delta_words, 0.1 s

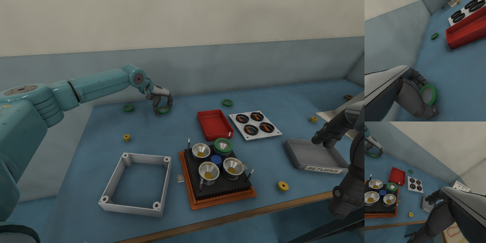R 208 188 116, 0 100 0, 46 0 89, 96, tips 15 -12 123, 21 106 124, 4 106 125. L -89 422 566, 0 100 0, -69 0 -73, 55, tips 15 -11 124, 21 -81 125, 4 -82 126. Base. Camera 438, 0 66 75, 100 0 0

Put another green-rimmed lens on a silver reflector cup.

R right 0 L right 1 down 1 close 3t500496500i500502500m500501499 B500500500
